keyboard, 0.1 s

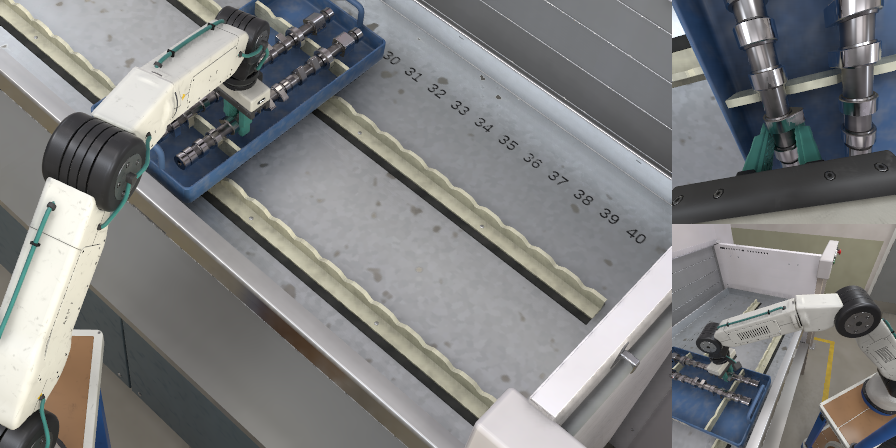R -42 1565 1325, 0 100 -1, -73 1 68, 24. Camera 1632, 7 81 58, 100 -9 0

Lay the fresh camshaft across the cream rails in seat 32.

> r10 x24
